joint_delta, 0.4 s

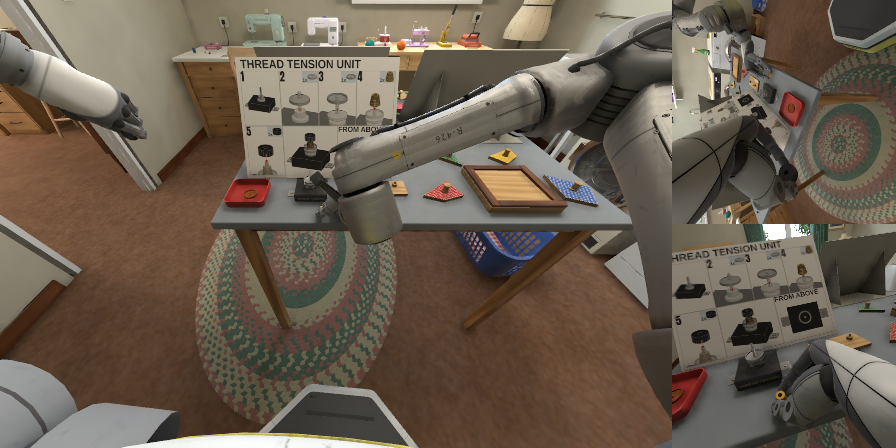R joints 104 39 -89 125 -136 76 -19, 533 70 817, 27 62 -74, 91 -41 0, 3, tips 16 37 134, 17 64 136, 7 47 76, -11 44 67. L joints 133 109 -124 100 -58 57 83, 553 466 982, 64 31 -71, -10 94 32, 12, tips 15 -30 134, 16 -69 135, 7 -49 69, -11 -46 61. Torso joints 480. Base. Head 5 46. Camera 134 9 1180, 69 5 -72, 8 -100 0

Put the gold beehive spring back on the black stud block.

R517514513498528494484497t501512496i501489496m500500495r500501495 L500500500500500500500488t498492498i501508498m500500500r500500500 B500500500
